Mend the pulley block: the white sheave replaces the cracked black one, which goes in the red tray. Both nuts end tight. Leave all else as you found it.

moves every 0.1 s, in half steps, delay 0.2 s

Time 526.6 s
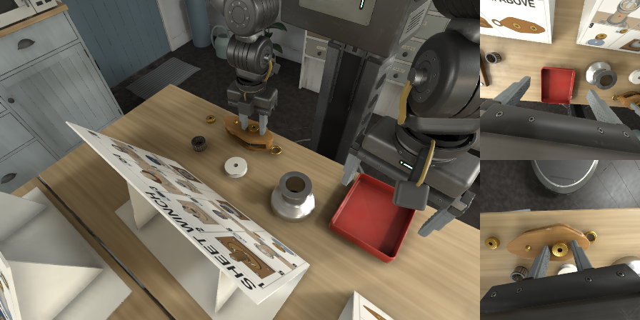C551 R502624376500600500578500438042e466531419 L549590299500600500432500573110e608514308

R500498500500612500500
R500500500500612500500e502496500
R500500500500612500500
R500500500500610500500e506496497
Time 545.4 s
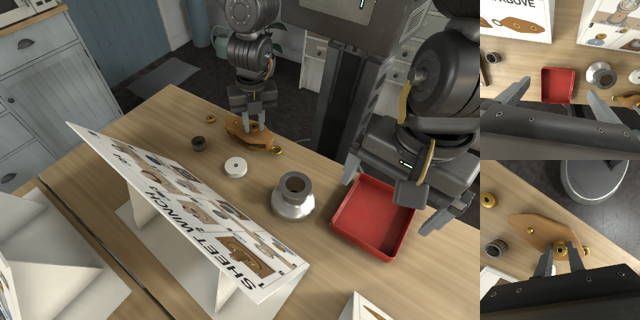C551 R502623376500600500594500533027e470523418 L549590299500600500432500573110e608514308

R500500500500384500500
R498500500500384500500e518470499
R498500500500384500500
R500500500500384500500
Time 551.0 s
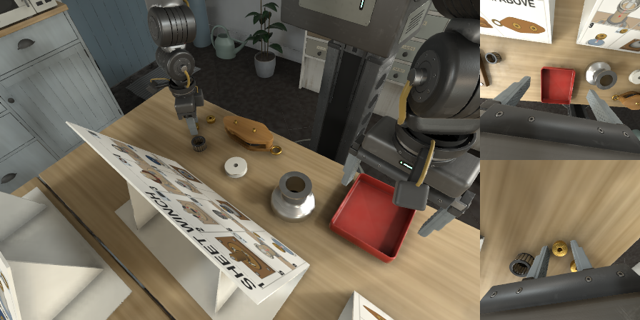C551 R458632393500600500493500600042e448524442 L549590299500600500432500573110e608514308

R554448485500534500540
R564472481500530500500
R565488479502528500500
R563490477502528500500
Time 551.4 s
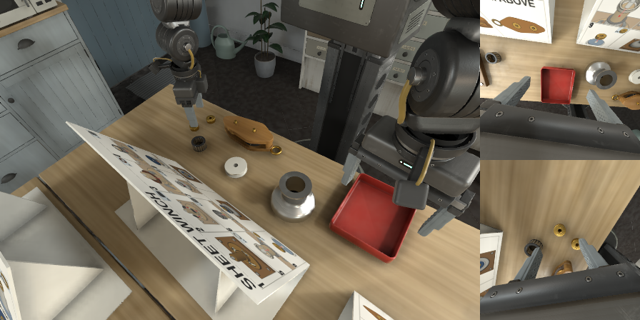C551 R466621391500600500515500599086e451518440 L549590299500600500432500573110e608514308

R561488478500526500500
R562488480500526500500
R558496482500524500500
R554504483500522498500
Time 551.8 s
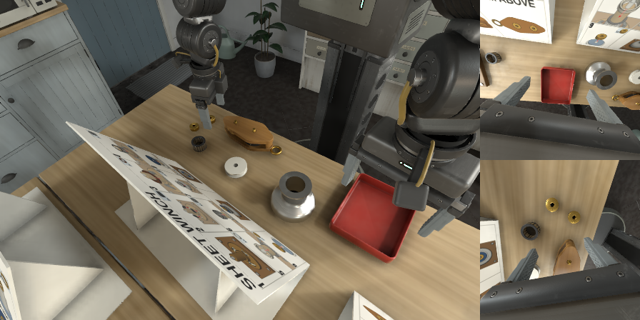C551 R478619387500600500532500595090e455517435 L549590299500600500432500573110e608514308

R550508484500522498500
R546508484500522500500
R548508484500522500500e529506469
R546508486498520500500
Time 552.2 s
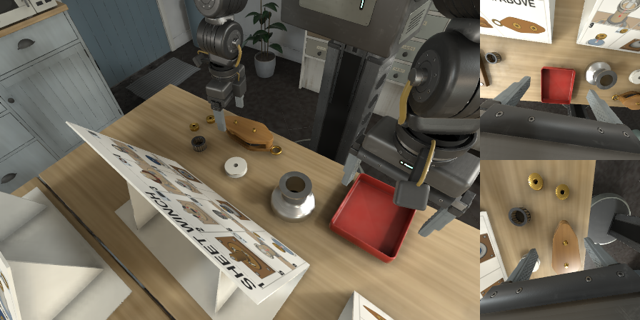C551 R489619383500600500548500588090e460519429 L549590299500600500432500573110e608514308

R531506491498514500500
hold
hold
hold
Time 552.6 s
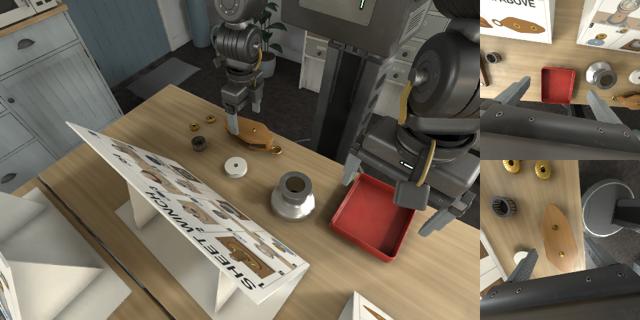C551 R498620380500600500559500581090e465521423 L549590299500600500432500573110e608514308

hold
R509506492
R516512485
R521516482
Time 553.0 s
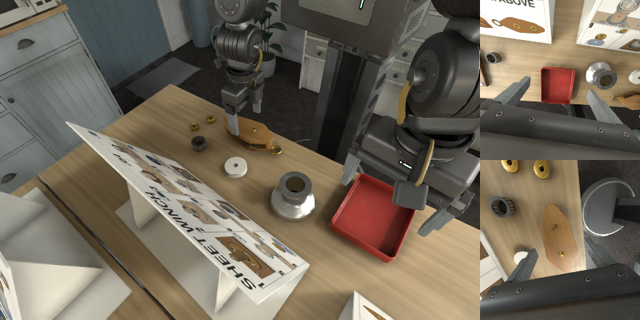C551 R498620380500600500560500580090e465521423 L549590299500600500432500573110e608514308

R520516485
R513520490
R504520497
R498522502
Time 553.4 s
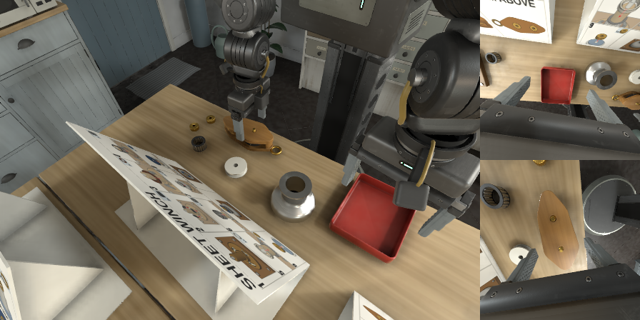C551 R502624376500600500559500580090e469524419 L549590299500600500432500573110e608514308

R498522502
R500514500
hold
hold
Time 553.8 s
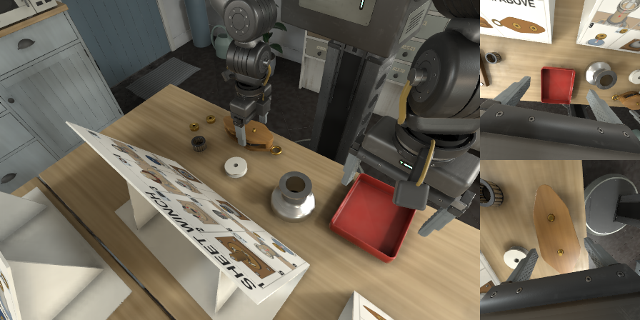C551 R502628377500600500559500580090e468527418 L549590299500600500432500573110e608514308

R500500502500500500460
R500500502500500500460
R500500500500500500460
R500500500500500500460
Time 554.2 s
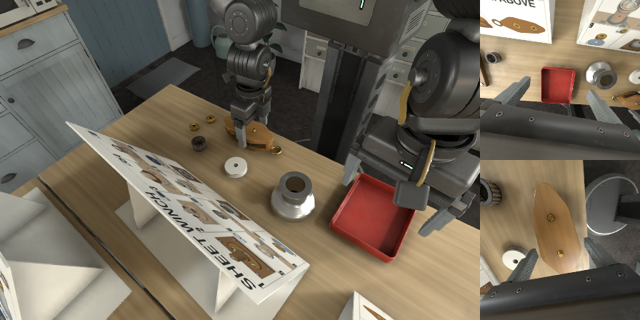C551 R502628377500600500559500580080e468527418 L549590299500600500432500573110e608514308

R500500500500500500490
R500500500500500500490
R500500500500500500490
hold
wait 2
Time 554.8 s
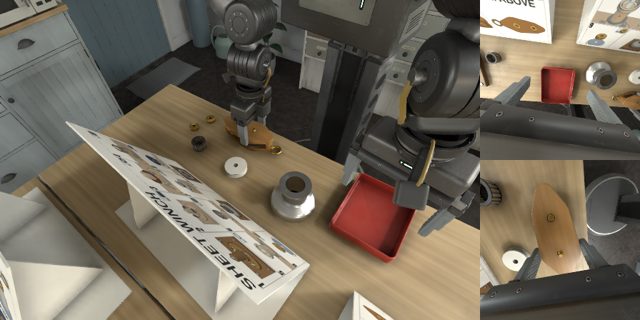C551 R502628376500600500560500580073e469527418 L549590299500600500432500573110e608514308

hold
R500496500
R500492500
R500490500
R502492500
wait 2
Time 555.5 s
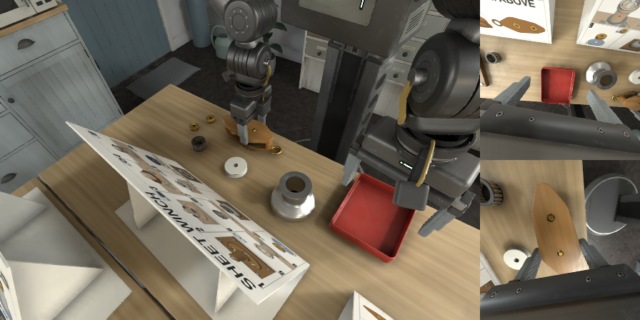C551 R502627376500600500559500580073e469527418 L549590299500600500432500573110e608514308

R500498500
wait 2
R500490500 L495500509500506500500
R500480500 L492500515500510500500e493488505
R500476500 L491502520500512500500e495482507
R498476502 L491500522500512500500e493484507
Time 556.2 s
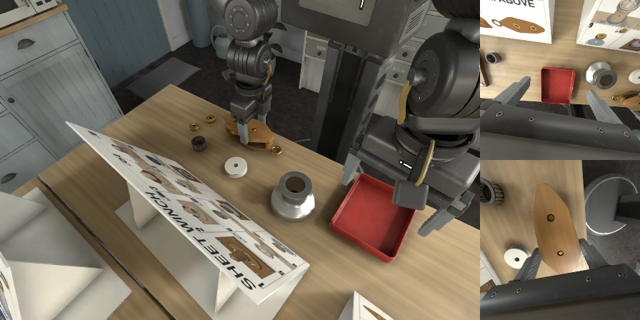C551 R502626376500600500559500580073e469525419 L549591300500600500434500575110e608513309

R496472503 L489500522500512500500e491486506
R493466505 L487502522500514500500e489484508
R479466518 L480508536500520500500e481482509
R461470533 L470512552500524500500e471488509
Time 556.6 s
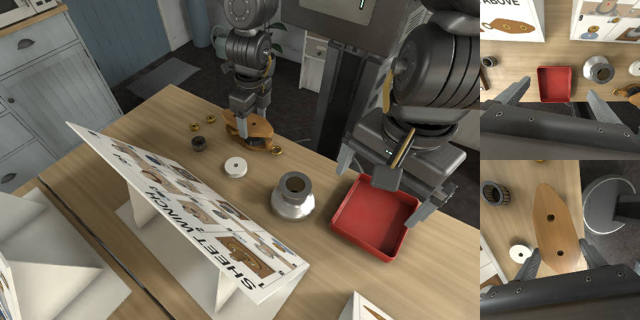C551 R502621376500600500559500580073e468522420 L547591303500600500439500580110e606511310

R444482544 L464514563500526500500e463496506
R437494549 L462516563500526500500e461500507
R436500551502500500500 L463518561500528500500e459500507
R437500551 L465516560502528500500e457500509
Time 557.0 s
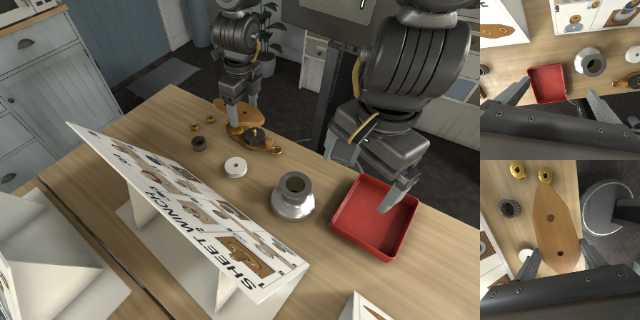C551 R493615383500600499559500580073e460517430 L541593314500600500455500589110e598508312

R438498553 L468516564502528500500e453500512
R438498553 L468516564500526500500
R436500553 L466514564500526502500
R436502553 L464512563500526502500
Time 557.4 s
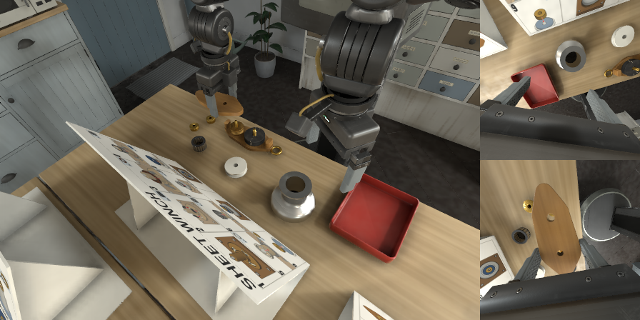C551 R480615394500600500559500581073e450516442 L534597327501600500474500596110e589508314

R438500553 L465512560500528500500
R437498551e470494564 L465514560500528500500
R437498551e474494563 L465516560500526500500
R436496551e476496565 L465518560500526500500
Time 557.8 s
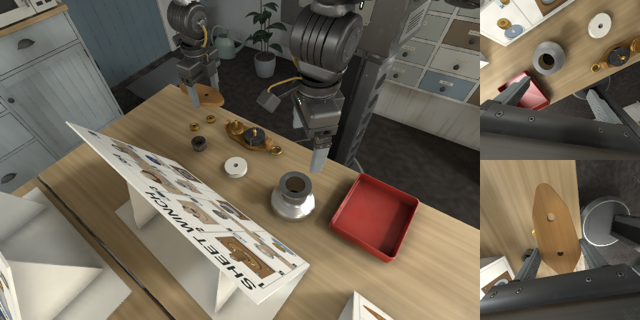C551 R468615403500600500559500580073e444516452 L527599338500600500491500600110e581509317

R437498549e478500564 L466518562502528500500
R442500544e481502558 L469516558502526500500
R464500528e489502534 L480508536500516500500
Re496500513 L492502513
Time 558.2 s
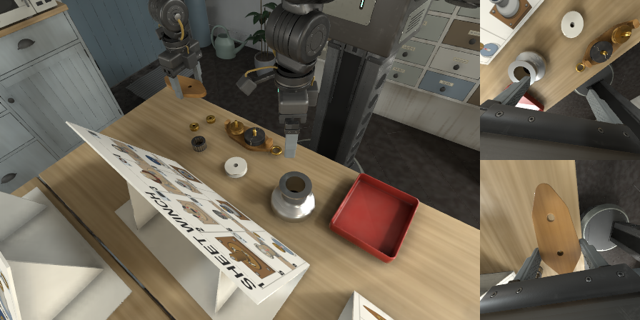C551 R455615414500600500559500580073e439515466 L520603351501600500510500600110e569510322

hold
R504498497
hold
hold
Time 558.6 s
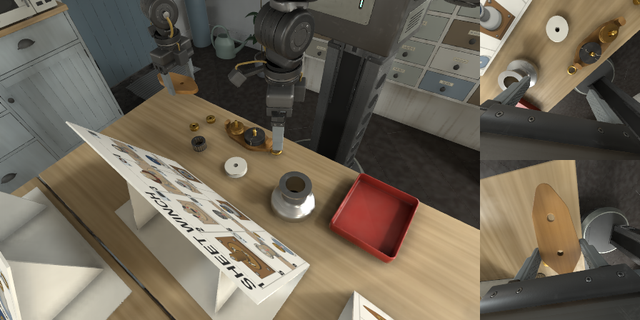C551 R450615418500600500559500580073e438516470 L517604356501600500517500599110e564510325

L498500502
R498500502 L498500502
hold
hold
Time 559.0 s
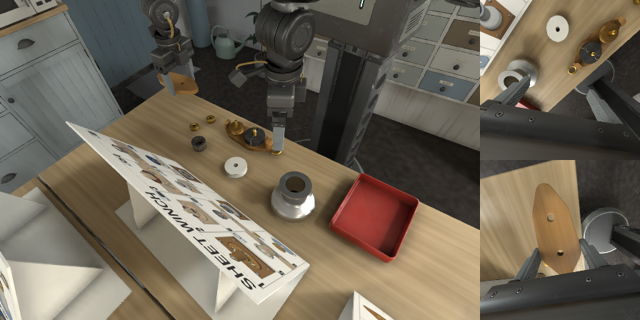C551 R450615418500600500559500580073e438516470 L517604356501600500517500599110e564510325

hold
L484514527500516500470
L468530552500530500500
L460540563500538500500e436520541
